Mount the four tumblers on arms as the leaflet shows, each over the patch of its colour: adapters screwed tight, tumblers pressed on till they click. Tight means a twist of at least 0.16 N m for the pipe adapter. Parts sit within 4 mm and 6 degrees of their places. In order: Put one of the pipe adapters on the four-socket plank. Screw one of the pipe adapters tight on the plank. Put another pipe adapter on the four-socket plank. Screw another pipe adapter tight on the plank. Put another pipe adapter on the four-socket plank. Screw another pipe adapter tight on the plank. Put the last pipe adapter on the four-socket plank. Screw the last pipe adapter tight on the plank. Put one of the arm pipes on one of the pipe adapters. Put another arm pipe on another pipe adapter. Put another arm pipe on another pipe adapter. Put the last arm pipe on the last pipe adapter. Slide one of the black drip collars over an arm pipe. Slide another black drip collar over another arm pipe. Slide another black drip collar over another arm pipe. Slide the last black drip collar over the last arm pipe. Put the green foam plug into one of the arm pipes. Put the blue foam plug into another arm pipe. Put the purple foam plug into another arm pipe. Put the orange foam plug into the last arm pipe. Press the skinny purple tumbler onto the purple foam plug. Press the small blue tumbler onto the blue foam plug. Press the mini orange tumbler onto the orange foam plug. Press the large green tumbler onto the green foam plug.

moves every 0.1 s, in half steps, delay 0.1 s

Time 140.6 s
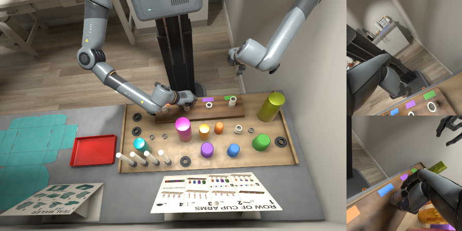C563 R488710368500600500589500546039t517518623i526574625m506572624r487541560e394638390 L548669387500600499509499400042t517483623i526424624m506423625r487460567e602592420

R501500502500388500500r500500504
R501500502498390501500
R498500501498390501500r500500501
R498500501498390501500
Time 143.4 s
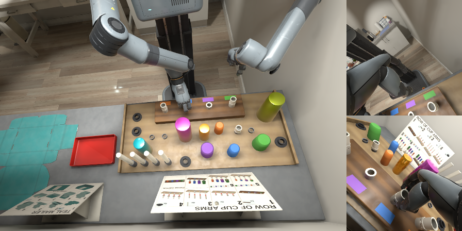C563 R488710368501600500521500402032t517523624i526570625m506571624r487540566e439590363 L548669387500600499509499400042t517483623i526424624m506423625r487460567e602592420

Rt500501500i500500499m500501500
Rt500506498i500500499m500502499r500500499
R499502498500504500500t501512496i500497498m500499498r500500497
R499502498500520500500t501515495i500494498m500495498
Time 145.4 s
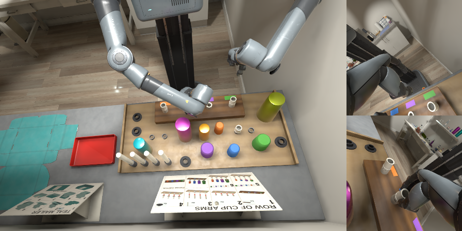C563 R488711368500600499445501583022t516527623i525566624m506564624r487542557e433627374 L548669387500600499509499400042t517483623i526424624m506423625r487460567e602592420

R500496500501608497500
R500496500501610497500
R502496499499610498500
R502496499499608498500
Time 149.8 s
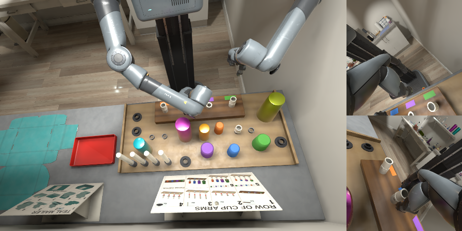C563 R488711368501600500432501573042t517517624i526576624m506576624r487540566e433627374 L548669387500600499509499400042t517483623i526424624m506423625r487460567e602592420

R497500499496394502500e526472489
R499500498498394501500
R497500499498396501500
R498500501498394501500
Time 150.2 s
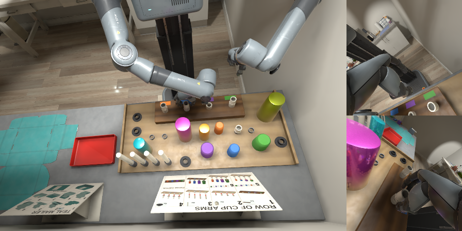C563 R488711368501600500400501503042t517517624i526576624m506576624r487540566e439620371 L548669387500600499509499400042t517483623i526424624m506423625r487460567e602592420

R500500500498396501500
R500500500500394500500
R499500498501394502500
R499500498499398503500
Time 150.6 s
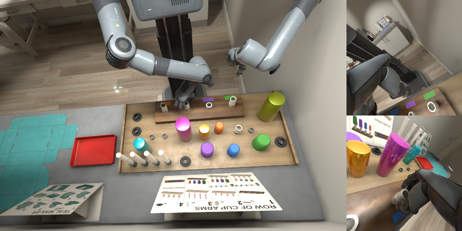C563 R488711367501600500428501431042t517517624i526576624m506576624r487540566e439609366 L548669387500600499509499400042t517483623i526424624m506423625r487460567e602592420

R500500500498410501500
R498498501500428500500
R498498501502460499500
R500500500
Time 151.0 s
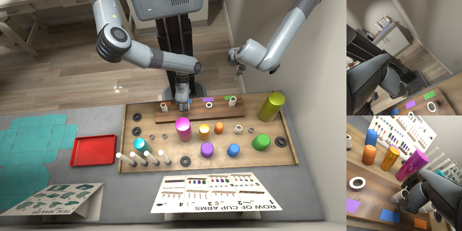C563 R488711367500600500487500401042t517517624i526576624m506576624r487540566e439598363 L548669387500600499509499400042t517483623i526424624m506423625r487460567e602592420

R502500499500500500500
hold
Rt500503500i500498500m500498500
R501498502t500509500i499492500m500492500
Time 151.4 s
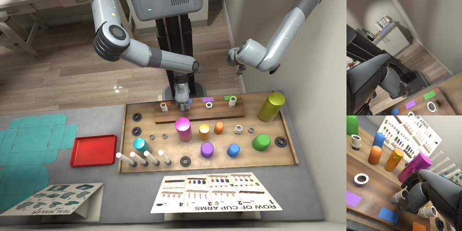C563 R488711367500600500493500400042t517517624i526576624m506576624r487540566e439596363 L548669387500600499509499400042t517483623i526424624m506423625r487460567e602592420

R499498503500500500500t500512500i499489500m500488500
Rt500512500i499489500m500488500
R500502500t500500499i500497500m500499500
Rt500505498i500500499m500502499r500500499
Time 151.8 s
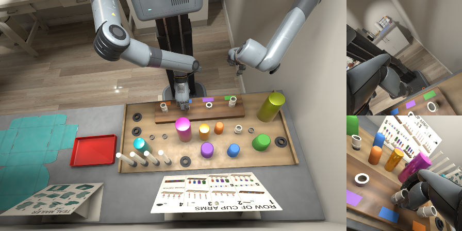C563 R488710368500600500493500400024t517526624i525567625m506565625r487540566e439596363 L548669387500600499509499400042t517483623i526424624m506423625r487460567e602592420

R500502500500502500500t501514495i500497498m500498497r500500497
R500500500500518500500t502521494i499493498m500493497e494520502
R499500498500540500500t502518495r500500497
R498498496500564500500t503519495i499490498m500492498r500500497
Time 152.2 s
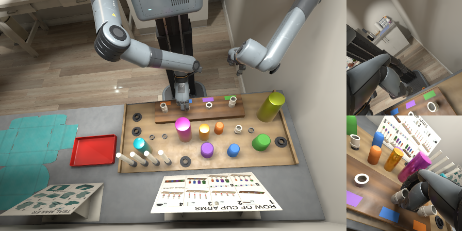C563 R488711368500600500488500401022t516528623i525567624m506566623r487540564e438598363 L548669387500600499509499400042t517483623i526424624m506423625r487460567e602592420

R499498498500582500500r500500497
R499500498500596500500r500500497
R499500498500600500500r500500497
R498498501500604500500
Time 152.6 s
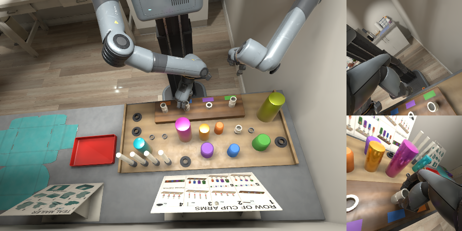C563 R488711368500600500437500423022t516527623i525566624m506565624r487540560e439608366 L548669387500600499509499400042t517483623i526424624m506423625r487460567e602592420

R498498501500604500500
R500500500500606500500r500501499
R500498500500606500500
R499498503499606498500
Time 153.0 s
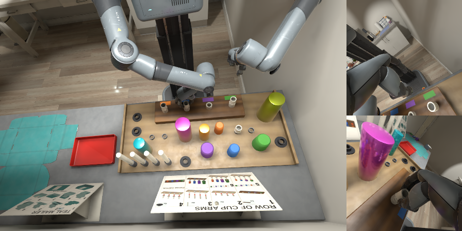C563 R488711368500600500401500489022t516528623i525566625m506565624r487540558e440618370 L548669387500600499509499400042t517483623i526424624m506423625r487460567e602592420

R499498503499604498500m500493497r500501499
R501498502502604499500e468538516
R501498502502602499500
R501498502499604498500
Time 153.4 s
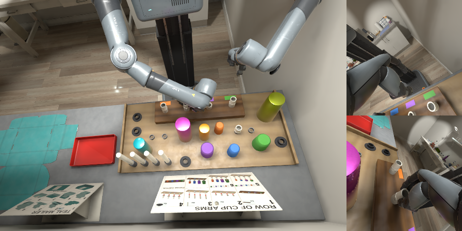C563 R488711368500600500422500563021t517528623i525566625m506564624r487542557e435626374 L548669386500600499509499400042t517483623i526424624m506423625r487460567e602592420

R501498502499604498500
R501496502499604498500
R501498502501602497500
R501498502501592497500
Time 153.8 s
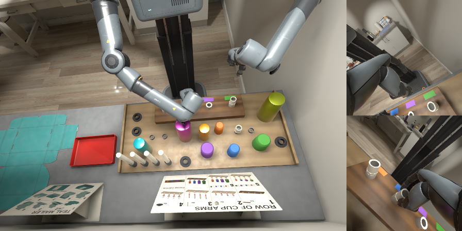C563 R488711368499600499489501599022t517527623i525566625m506564624r487542557e423633377 L548669387500600499509499400042t517483623i526424624m506423625r487460567e602592420

R501496502499582498500
R503496503499568498500
R503496503499550498500
R503496501499528498500t505519494r500501499e476512519
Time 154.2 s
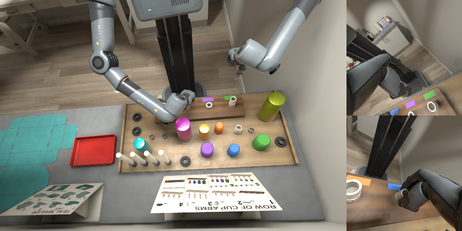C563 R487711368499600500548500588022t516527623i525566625m506565624r487542557e408637383 L548669387500600499509499400042t517483623i526424624m506423625r487460567e602592420

hold
hold
R505496502500510500500t507522493i499490496m500491496
R505496502500520500500t507524492i499489496m500490496
